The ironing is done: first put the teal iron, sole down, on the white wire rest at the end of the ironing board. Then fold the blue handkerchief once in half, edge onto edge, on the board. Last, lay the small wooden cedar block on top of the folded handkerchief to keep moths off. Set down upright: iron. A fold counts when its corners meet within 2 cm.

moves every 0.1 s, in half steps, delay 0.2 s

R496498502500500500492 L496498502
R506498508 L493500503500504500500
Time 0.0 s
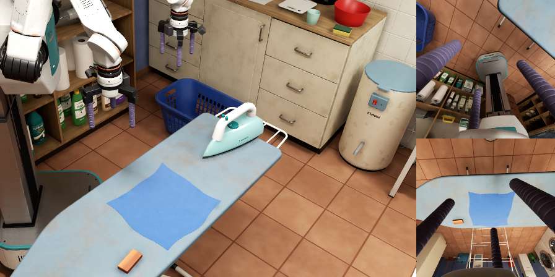C539 R444708519500600500487500599116e389607592 L487718638500600501512501401116e405619681

R522498518497502499500e507504505 L486504509500512500500
R540498532495504498500e501500502 L482506513500516500500
R552498544495506498500e497498493 L478506515500518500500
R564500549495508498500e505502497 L477504513500520500500
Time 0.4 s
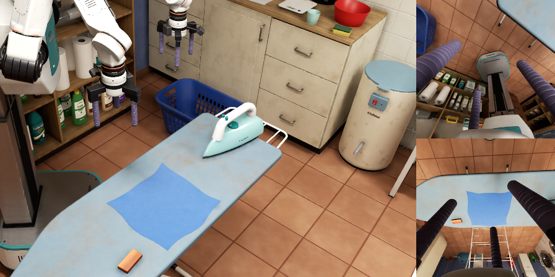C539 R449709523500600498489502599108e389607592 L485719639500600501505501400116e405618683

R574500553492510497500e516506501 L478506510500520500500
R579500560491512495500e526510512 L483506510498520501500
R579500560491512495500e530512512 L484506512500520500500
R579500560491510495500e530510503 L482506513500520500500
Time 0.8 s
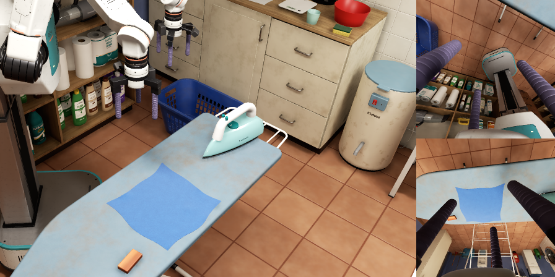C539 R466709534501600492497508600108e391608593 L481720641500600500489500401116e403617687

R579500560491510495500e536514501 L480504509499520498500
R577500559489512496500e539514494 L480504509500520500500
R577500559489512496500e541512485 L481504511500520500500
R580498557491512495500e549516486 L483506510500520500500
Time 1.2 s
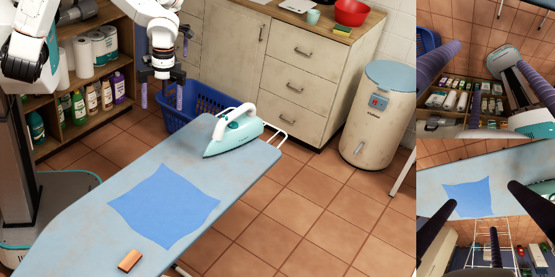C539 R484709547502599484506516599108e398611594 L478722644500600500474500403116e402617692

R579500558491512495500e554524492 L482504509500520500500
R579500558489512496500e559528489 L482504509500520500500
R579500558489512496500e563534492 L482504509500520500500
R579500558491512495500e566540495 L483506510500520500500
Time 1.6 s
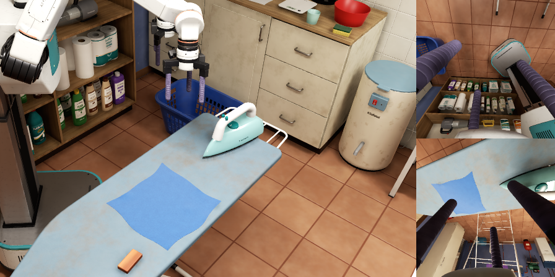C539 R502710560502597476515523596108e409615591 L474723646501600500459501409116e401616697

R579500558491510495500e569552509 L482506509500520500500
R576500557491510495500e569558509 L482504509500520500500
R571500557492510497500e570564502 L482504509501518502500
R567500548494508496500 L484504508498516501500
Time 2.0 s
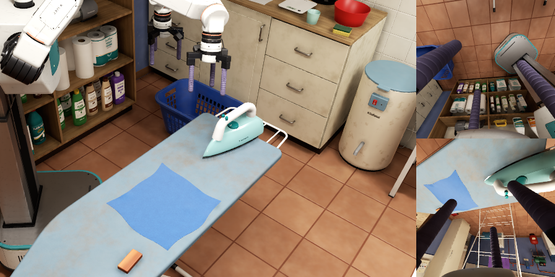C539 R521710573502595469524530592108e423625592 L471725648501600500445501416116e400617701

R558506539494506496500 L486504507500516500500
R553510537496504495500 L486504507500514500500
R545524529496504497500 L484502508500514500500
R537544518 L480504509500518500500
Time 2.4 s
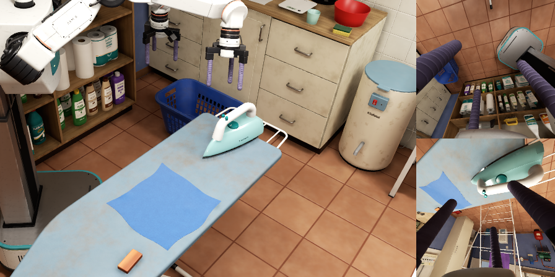C539 R535711582501593464530534589108e436640594 L468726649500600500435500424116e400617705

R525558506 L480506509500520500500
R510558493 L480506509500520500500
R501548488 L482506509500516500500
R495540489 L482504509500512500500
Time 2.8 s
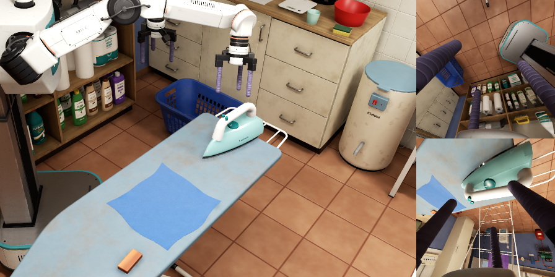C539 R541723584501593463531535589108e443651594 L464728652500600500425500434116e399618710

R497526493 L487502506500510500500
R498510496
hold
hold
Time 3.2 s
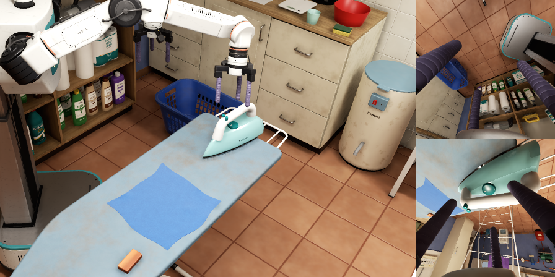C539 R541730583501593463531534589108e444652594 L462729653500600500420500440116e398618712

hold
hold
R496496500 L496498500
R493496499
R493496499 L496496500
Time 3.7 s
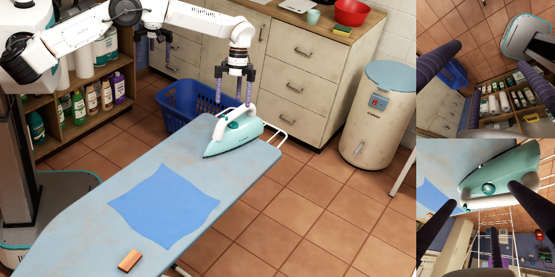C539 R541729582501593464531534589108e444652594 L462729653500600500420500440116e398618712

hold
L497498499
hold
hold
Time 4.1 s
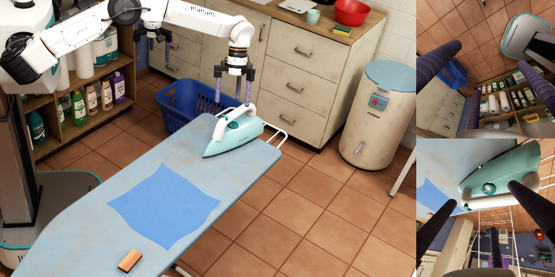C539 R541729582501593464531534589108e443651594 L462728653500600500420500439116e398618713

R497510493
R498526486
R499540480500498500500
R501546479
R499546480
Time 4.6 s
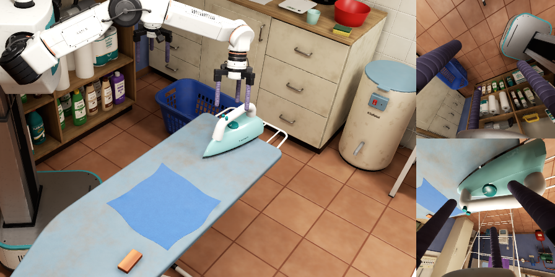C539 R541735580501593464530534589108e444653593 L462728653500600500420500439116e398618712

R497540484
R498530486
R497522490
R497512495
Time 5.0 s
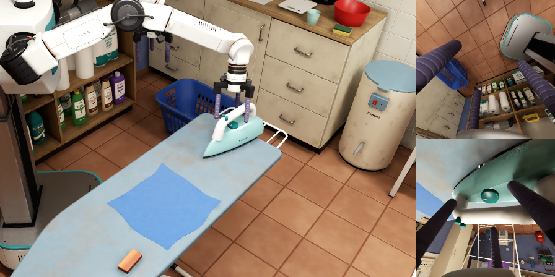C539 R542743577501593464530534589108e445655593 L462728653500600500420500439116e398618712

R496504497
hold
hold
R496504497500500500460
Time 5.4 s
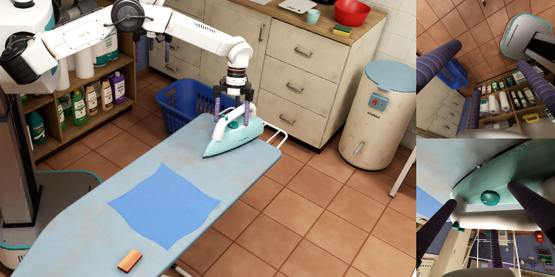C539 R542745576502593464530534589108e446656592 L462728653500600500420500439116e398618712

R496504497498500501460
R496502497498500501460
R497498499500500500460
R496494500500500500460
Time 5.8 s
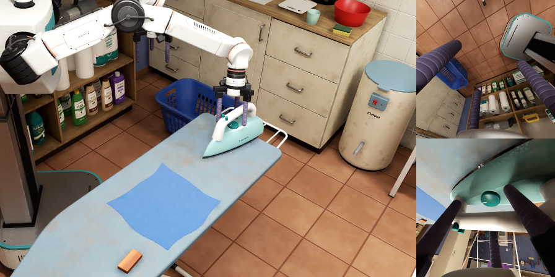C539 R542746575502593464530534589068e446656592 L462729653500600500420500439116e398618712

R496496500500500500460
R496498502499500498460
R497496499499502498490
R497496499500500500490
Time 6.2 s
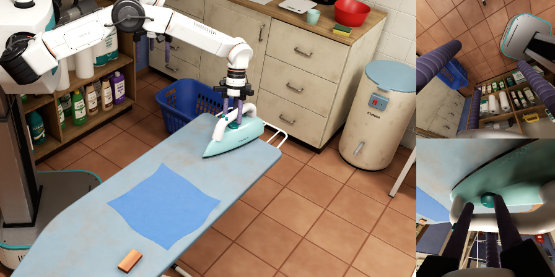C539 R541746576502593464530534589044e446656592 L462728653500600500420500439116e398618713

R497496499500500500490
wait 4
R497482499
R497466499500498500500
R501448502499490498500
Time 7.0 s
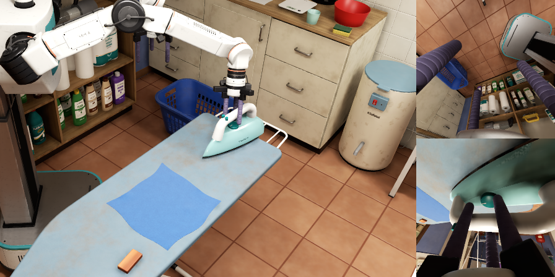C539 R541746576501593464530534589044e446656592 L462728653500600500420500439116e398618712

R504444509499480498500
R506444522499472498500
R510460526499468498500
R516474528499468498500
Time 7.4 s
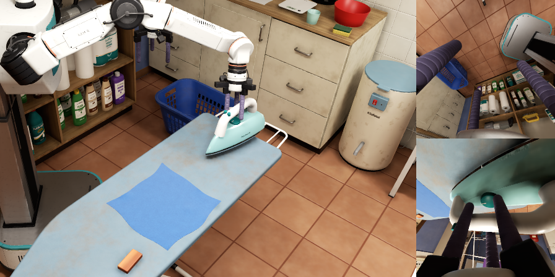C539 R543738577505593464520534592044e443650592 L462728653500600500420500439116e397618712

R516486528500466500500
R518486529500466500500
R514486529500468500500
R511488528502468499500
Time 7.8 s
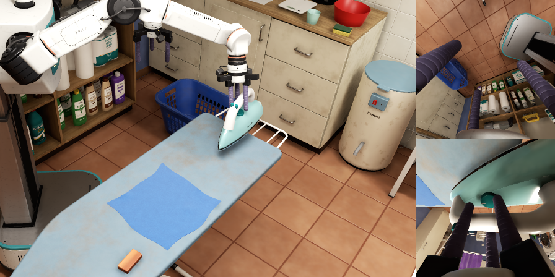C539 R547735583515593467495534594044e442649593 L462729653500600500420500439116e398618712

R510488526502466499500
R512490525499466498500
R513490527499466498500
R513490527500466500500
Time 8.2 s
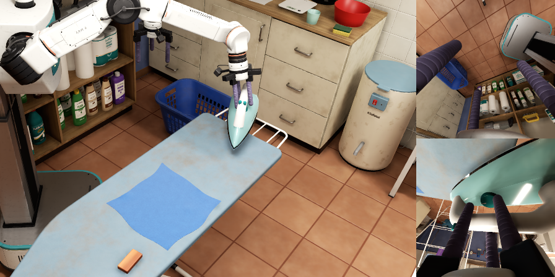C539 R551735589523593472470534589044e442647592 L462728653500600500420500439116e398618712

R512488525500468500500
R510490526500468500500
R509490529500466500500
R510488526502466499500
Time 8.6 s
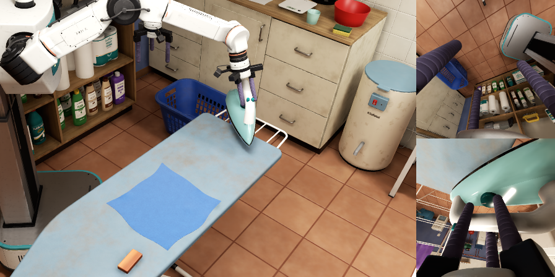C539 R555735593529593478450534580044e442647590 L462729653500600500420500439116e398618712

R511488528502468499500
R511488528500468500500
R511490528500466500500
R511490528501466497500
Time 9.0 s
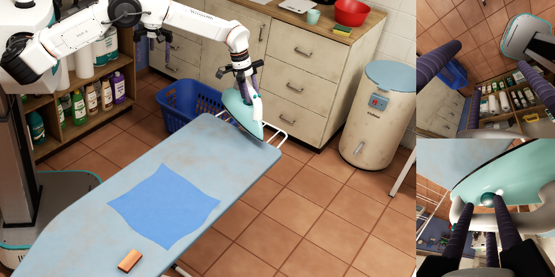C539 R559735600534593488429534561044e444649586 L462728653500600500420500439116e398618713

R511492528501466497500
R509496529500468500500
R512502530500468500500
R510510526502468499500
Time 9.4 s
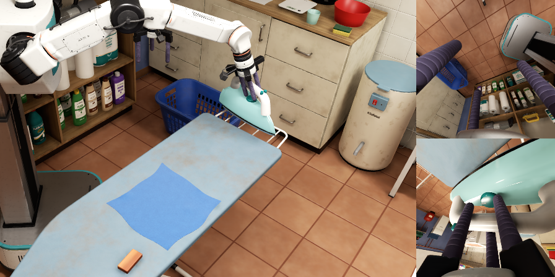C539 R563735607536593497415534540044e447652583 L462728653500600500420500439116e398618713

R506520522502470499500
R499528512500482500500
R495532503
R494528501
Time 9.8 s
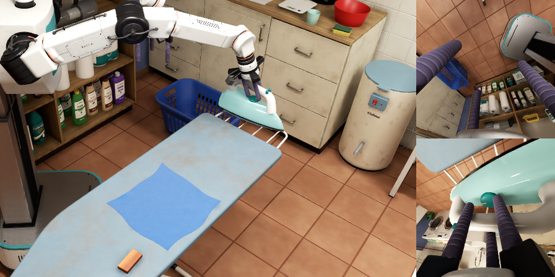C539 R566741612536593506408534519044e450659581 L462729653500600500420500439116e398618713

R492518502
R494504501
hold
hold
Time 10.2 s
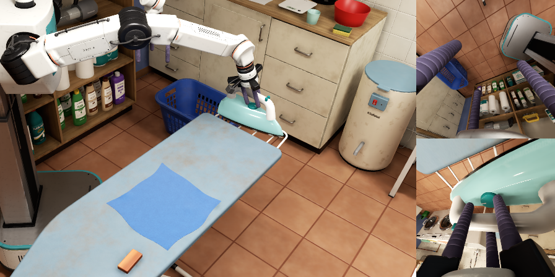C539 R566749612535593506408534518044e451662581 L462729653500600500420500439116e397618712

hold
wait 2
R493488499
hold
hold
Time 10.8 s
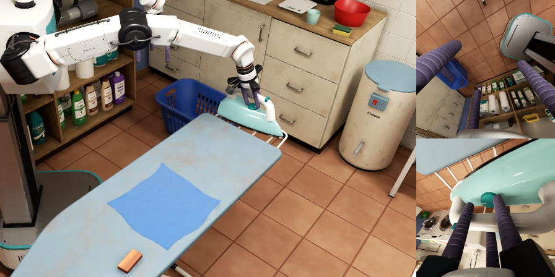C539 R566749612535593506408534518044e451662581 L462729653500600500420500439116e397618712

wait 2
R496490500
R496494500
R494500501
R494502501
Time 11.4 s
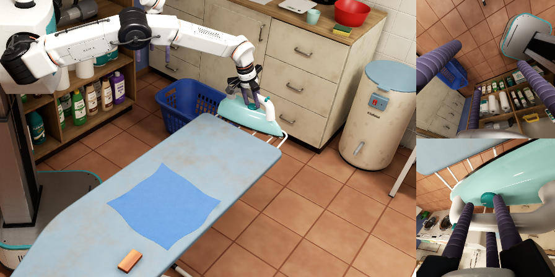C539 R566749612535593506408534518044e451662581 L462729653500600500420500439116e398618712

R493500499
R494500501
R494504501
R496490500500500500500
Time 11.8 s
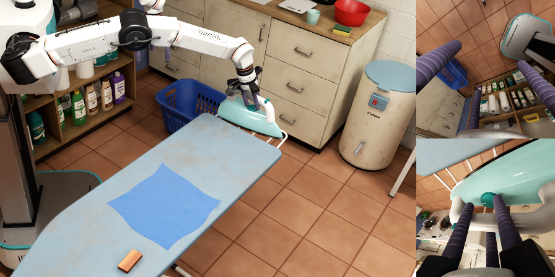C539 R566751612536593506408534518044e451663581 L462728653500600500420500439116e398618712

R496490500
R496490500
hold
hold
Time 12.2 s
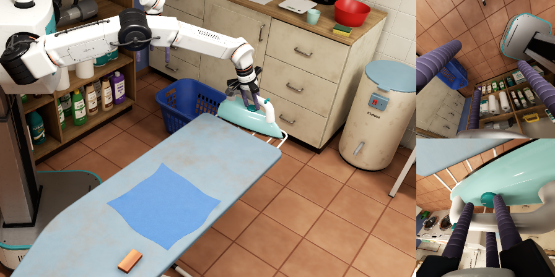C539 R566751612536593506408534518044e451663581 L462729653500600500420500439116e398618712

hold
R496498500500498500540
R496498500500498500540
R494498501500500500540
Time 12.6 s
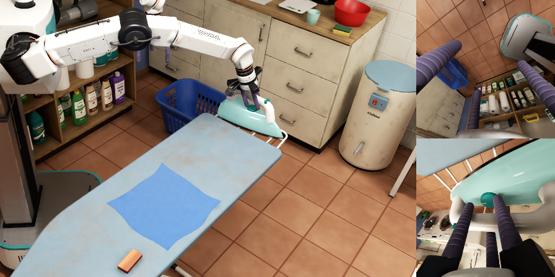C539 R566751612536593506408534518044e451663581 L462728653500600500420500439116e398618712

R494500501501500502540
R496502500501500502533
hold
hold
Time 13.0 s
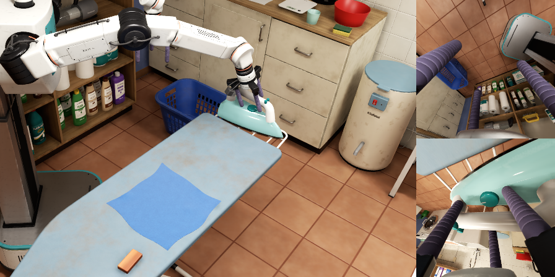C539 R566750612536593507408534518084e452663581 L462728653500600500420500439116e398618712

hold
R494502501
R491490500
R486474498
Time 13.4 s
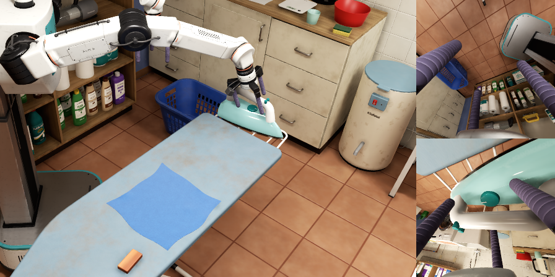C539 R566750612535593507408534518116e452663581 L462728653500600500420500439116e398618712

R480452496499500498500
R472434493
R463420487
R455418475
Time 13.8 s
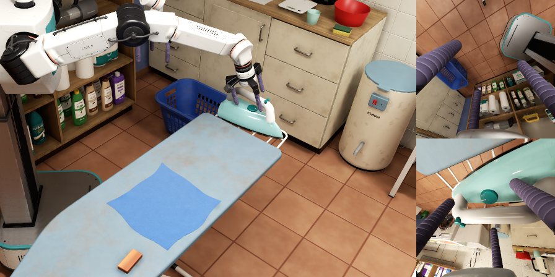C539 R563743612536593506408534518116e448653579 L462729653500600500420500439116e398618712

R446434453497494504500
R440454431496488506500
R441478418495482509500
R442494410494476510500
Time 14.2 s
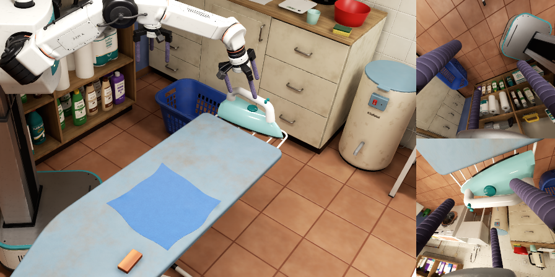C539 R553728604535593506407534515116e438636571 L462728653500600500420500439116e398618712

R441506409494474510500
R442510410492474511500
R441516413493474512500
R441522413493472512500
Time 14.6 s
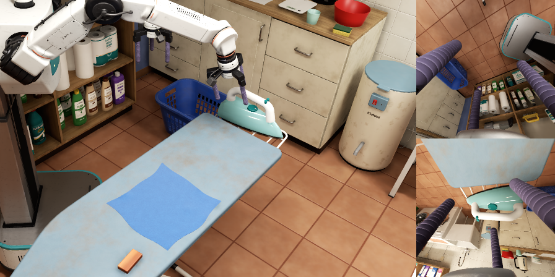C539 R540727585528596508404529497116e432630553 L462728653500600500420500439116e398618712

R442526412492472511500
R442526412492472511500
R443526414492472511500
R443528414492472511500
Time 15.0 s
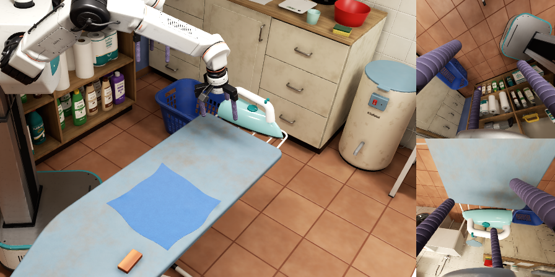C539 R527732566519598508405520475116e426630537 L462728653500600500420500439116e398618712

R443528414492472511500
R444526416492472511500
R444526416492472511500
R444528416492474511500
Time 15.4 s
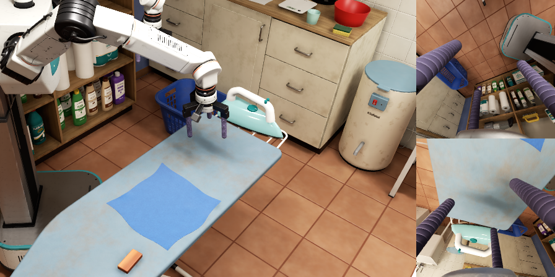C539 R515739546510599505412511453116e421633523 L462728653500600500420500439116e398618712

R443526414492476511500
R444526416491476509500
R449530420495480507500
R452536428495486507500
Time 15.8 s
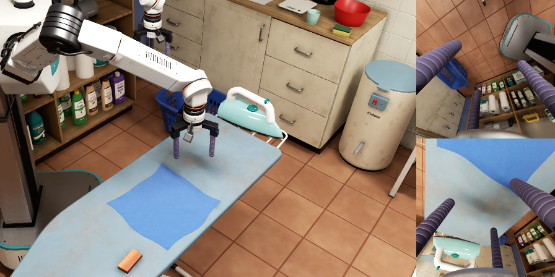C539 R503746527502600501423502436116e414636512 L462728653500600500420500439116e398618713

R462544445495492504500
R476552465
R487552482
R494546496
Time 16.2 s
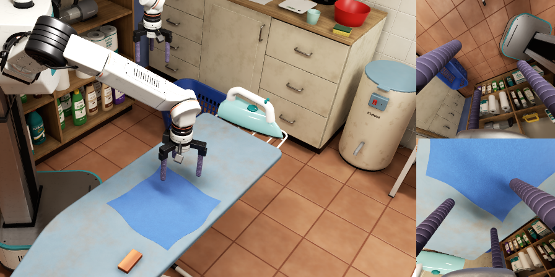C539 R494755512498600498430497429116e411641505 L462728652500600500420500439116e398618713

R498536501499500498500
R497526504
R496512502
hold
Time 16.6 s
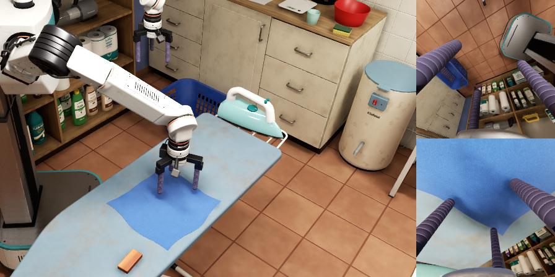C539 R493765511498600498430497429116e414645504 L462728653500600500420500439116e398618713

hold
hold
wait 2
R500498504
hold
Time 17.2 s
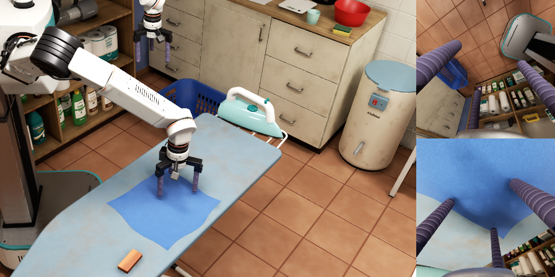C539 R493766511498600498430497429116e414645504 L462728653500600500420500439116e398618713

R499498503
hold
hold
R498500501
R498504501
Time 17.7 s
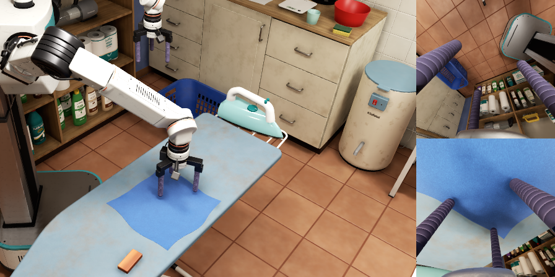C539 R494767511498600498430497429116e414645505 L462728653500600500420500439116e398618713

R496508502
R496508502
R498508501
R498508501
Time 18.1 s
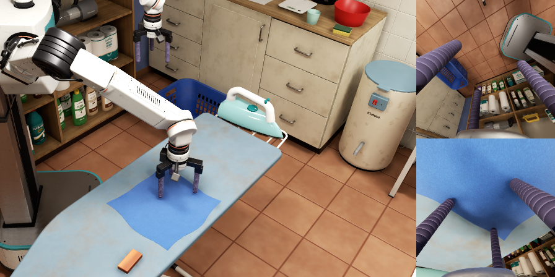C539 R493769511498600498430497429116e415646505 L462728653500600500420500439116e398618713

R496498502
hold
hold
hold
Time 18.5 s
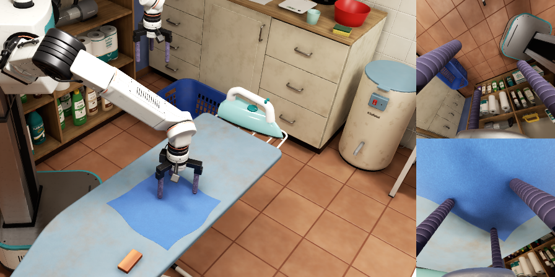C539 R493769511498600498430498429116e415646504 L462728653500600500420500439116e398618712

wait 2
R500498500 L502502490
R501500502 L508506476500502500500
R507502514 L513510463500504500500
R512502530 L518514454500506500500
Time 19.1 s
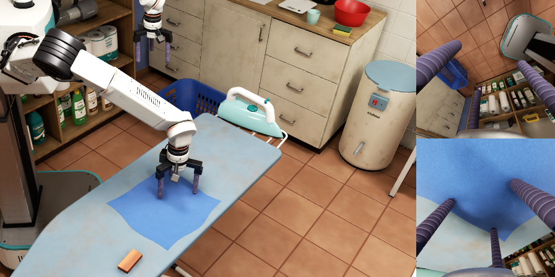C539 R493769511498600498430497429116e416646505 L462729651500600500420500440116e400619710

R522500550 L522518445500508500500
R527500565 L526518439500508500500
R530500572 L527520436500508500500
R531500574 L527520432500508500500e547534449
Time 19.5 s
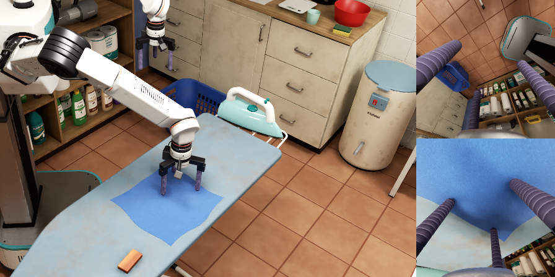C539 R497769519498600498430497429116e421646510 L467732639500600500417500444116e408622700

R531502574 L526520430500510500500
R531502574 L526522430497510499500
R529502575 L524522429497510499500
R530502577 L521522428500510500500
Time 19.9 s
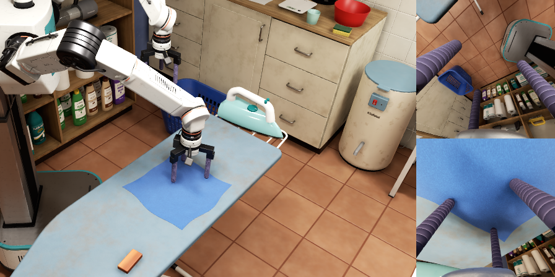C539 R505769534498600498430497429116e430646520 L473737624499600501414499450116e417629687

R532502576 L518524431500510500500
R532502576 L516524432499508498500
R530502577 L512522437499508498500
R530502577 L508520443499508498500e521542457
